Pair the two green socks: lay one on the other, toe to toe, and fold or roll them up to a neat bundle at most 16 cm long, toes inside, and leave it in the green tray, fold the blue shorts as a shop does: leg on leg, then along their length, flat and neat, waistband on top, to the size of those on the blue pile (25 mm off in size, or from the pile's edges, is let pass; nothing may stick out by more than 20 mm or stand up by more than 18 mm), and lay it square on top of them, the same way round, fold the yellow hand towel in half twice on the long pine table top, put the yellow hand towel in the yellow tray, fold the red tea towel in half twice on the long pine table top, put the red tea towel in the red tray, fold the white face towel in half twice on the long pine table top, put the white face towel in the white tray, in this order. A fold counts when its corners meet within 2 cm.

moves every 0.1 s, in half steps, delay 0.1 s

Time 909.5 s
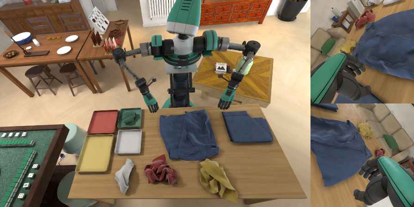C552 R477728422500600500558499419040t515519624i521574625m504574625r488575622l472577609e414668509 L602728420500600500560500580039t515480624i521426625m504426625r487426621l472423609e666676507

R514534469500476500500 L473532480500524500500
R516536462500472500500 L467538476500528500500e483520455
R518542461500472500500 L467540474500530500500
R517542460500470500500e526506443 L466538472498530501500
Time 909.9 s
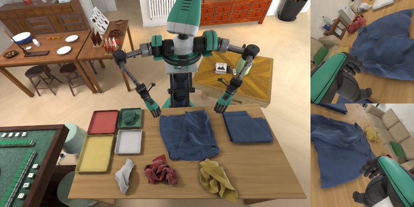C552 R480734415500600500571500429048t515515624i521579625m504578625r488579621l472580609e417668500 L596734416500600500573500569048t515484624i521422625m504422625r487422621l472419609e663680499

R518540461500470500500 L465536475498530501500
R518540461498470501500 L466538477500530500500
R518542461497470499500 L466538477500528500500
R517542460499470498500 L467540474500528500500
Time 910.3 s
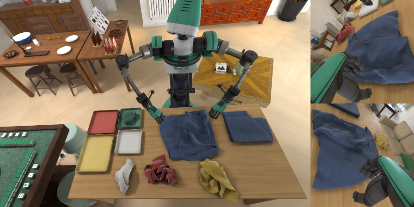C552 R484743407500600500585500447048t515515624i521579625m504578625r488579621l472580609e424670487 L589742410500600500586500551048t515484624i521422625m504422625r487422621l472419609e658686489

R515540460500472500500 L467538474500530500500
R516538462498472501500 L467536476500530500500
R513534467498474501500 L471532479498524501500
R512528474498478501500 L475526484498520501500
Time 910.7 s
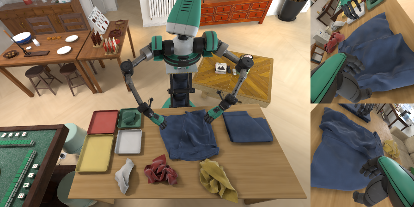C552 R487752398500600500594500466048t515515624i521579625m504578625r488579621l472580609e433677476 L582751405500600501595500531048t515484624i521422625m504422625r487422621l472419609e649692480

R508518482498486501500 L483518489500514500500
R507510489500492500500 L489510493500508500500
R503504497500496500500 L495504498
hold
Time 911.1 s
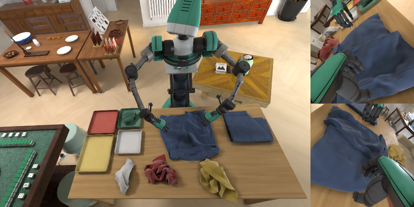C552 R489757394500600500597500477048t515515624i521579625m504578625r488579621l472580609e440682471 L578755402500600501598500520048t515484624i521422625m504422625r487422621l472419609e643695475

hold
hold
R500504500 L500504500
R499510498 L501510502
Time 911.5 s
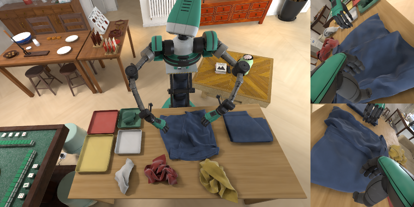C552 R489757394500600500598500478048t515515624i521579625m504578625r488579621l472580609e440682471 L577755402500600500598500520048t515484624i521422625m504422625r487422621l472419609e643695475

R500520500 L501518504500502500500
R500528500 L500526504
R498540501e513514495 L498536507
R499546503 L499542509
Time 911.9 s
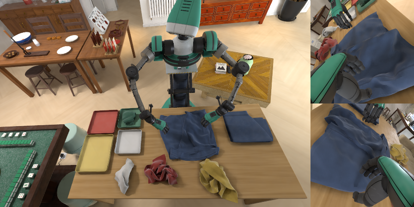C552 R489761394500600500598500478048t515515624i521579625m504578625r488579621l472580609e441684470 L577759403500600500598500519048t515484624i521422625m504422625r487422621l472419609e642696475

R499542503 L498538507
R498536501 L500532506
R499522498 L500520504
R500514500 L500512504
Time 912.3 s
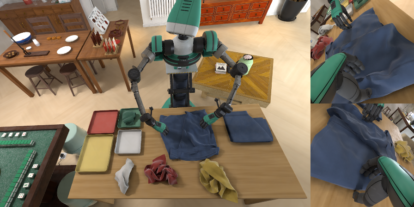C552 R489770394500600500598500478048t515515624i521579625m504578625r488579621l472580609e444688469 L577767404500600501598500519048t515484624i521422625m504422625r487422621l472419609e641699476

L501506502
hold
R498502501i500499500
hold
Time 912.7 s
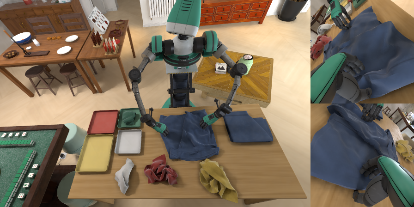C552 R489771394501600500598499478048t515515624i521579625m504578625r488579621l472580609e445689469 L577769405500600500598500519048t515484624i521422625m504422625r487422621l472419609e641700476

hold
Rt500505500i500495500m500495500r500495500l500495500 Lt500494500i500505500m500505500r500505500l500506500
R500502500
Rm500495500r500495500l500495500 Lt500494500m500505500l500506500
Rt500504500i500496500m500495500r500495500l501495500 Lt500496500i500504500m500505500r500505500l500506500
Ri500496500m500495500r500495500l501495500 Lt500496500i500504500m500505500l500506500
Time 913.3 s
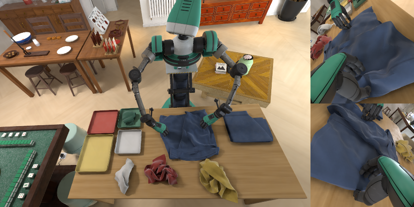C552 R489772394501600500598499478040t515519624i521575625m504574625r488574622l472576609e445689469 L577769405500600500598500519038t515479624i521426625m504426625r487426621l472425609e641700476

Rt500503500i500496500m500495500r500495500l500495500 Li500504500m500505500r500504500l500506500
Rt500503500i500496500m500495500r500495500l500495500 Lt500496500i500504500m500505500r500504500l501505500
Rt500504500i500495500m500495500r500495500l500495500 Lt500496500i500504500m500505500r500504500l501505500
Rt500504500m500495500r500495500l500495500 Lt500496500i500504500m500505500r500504500l500505500
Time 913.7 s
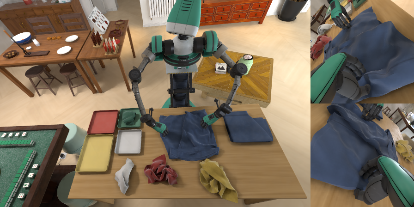C552 R489772394501600500598499478033t515522624i521571625m504570625r488568622l472570609e445689469 L577769405500600500598500519029t515475624i521431625m504432625r488431621l472432609e641700476

Rt500504500i500495500m500495500r500495500l500495500 Lt500496500i500504500m500505500r500504500l500505500
Rt500504500i500495500m500495500r500495500l500495500 Lt500496500i500504500m500505500r500504500l500505500
Rt500504500i500495500m500495500r500495500l500495500 Lt500496500i500504500m500506500r500504500l500505500
Rt500504500i500495500m500495500r500495500l500495500 Lt500496500i500504500m500506500r500504500l500505500
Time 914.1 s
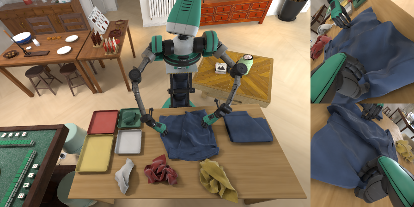C552 R489771394501600500598499478024t515526624i521567626m504565625r488562622l472563609e445689469 L577769405500600500598500519019t515471624i521436625m504438626r488436621l472438609e641700476

R500502500t500505500i500494500m500494500r500495500l500495500 Lt500495500i500504500m500506500r500504500l500505500
R502502499t500505500i500494500m500494500r500495500l500495500 Lt500495500i500505500m500506500r500504500l500505500
R504504499t500505500i500494500m500494500r500495500l500495500 Lt500495500i500505500m500506500r500504500l500505500
R504504499t500505500i500493499m500494499r500495500l500494500 Lt500495500i500505500m500506500r500504500l500505500
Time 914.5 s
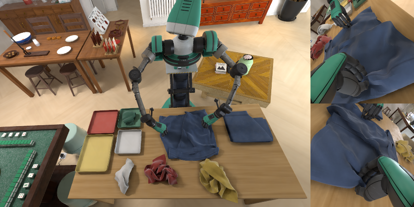C552 R489771394501600500598499478015t515531624i521562626m504560626r488556622l472557609e445689469 L577769405500600500598500519008t515465624i521441625m504445626r488441621l472444609e641700476

R504504500t500506500i499493499m500494499r500495500l500494500 Lt499495500i500505500m500506499r500504500l500505500
R504504500t500506499i499493499m500494499r500495500l501495500 Lt499495500i500505500r500505500
R504504500t501507499i499493499m500495500r500495500 Lt500494500i500505500r500505500
Rt501503499i500492499m500494500 L501500502t500493499i500506499r500505500
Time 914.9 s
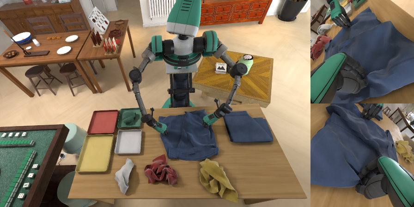C552 R490771393501600500598499478007t514533625i521557626m504554626r488550622l472550610e446689469 L577769405500600500598500519000t515461625i521446626m503451626r487446621l472450609e641700476

R502504499i500492499m500494500 Lt500492499i500507498r500505500
Ri500492498 L500500500t501485495i499509497m501505498r500504500
Rt501511498m501497498 Lt503472488i498515494m501509496
Rt503526492i499489495m501494496 Lt505461479i497522490m502513494
